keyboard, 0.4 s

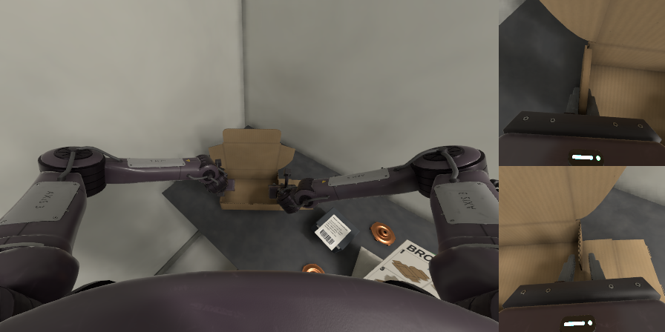R 133 664 388, 0 72 70, 100 0 1, 25. L -117 689 392, 0 92 40, 100 0 0, 9. Base. Head 0 53. Camera 712, 0 80 60, 100 0 0

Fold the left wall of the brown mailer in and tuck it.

R> d2 r34 k4 e1 x1 L> x9
